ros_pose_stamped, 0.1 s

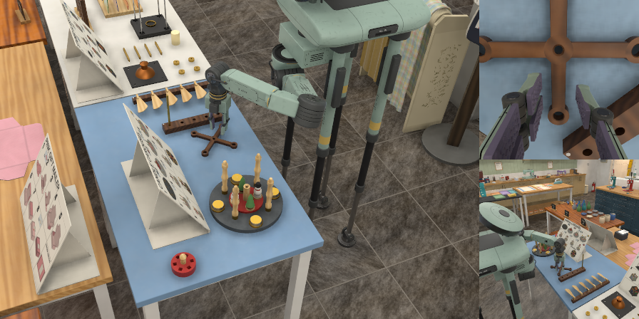R 525 37 38, 0 0 -100, 72 -70 0, 36. Base. Camera 1093 1553 1430, -29 -66 -70, -93 38 2
pose: {position: {x: 0.5253, y: 0.0371, z: 0.0377}, orientation: {x: 0.921, y: 0.390, z: -0.001, w: 0.000}}
gripper: {position: 0.0359}
base: {forward: 0.0000, left: 0.0000, turn_left: 0.000}

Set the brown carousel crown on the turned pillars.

pose: {position: {x: 0.5248, y: 0.0374, z: 0.0266}, orientation: {x: 0.921, y: 0.390, z: -0.001, w: 0.001}}
base: {forward: 0.0000, left: 0.0001, turn_left: 0.000}
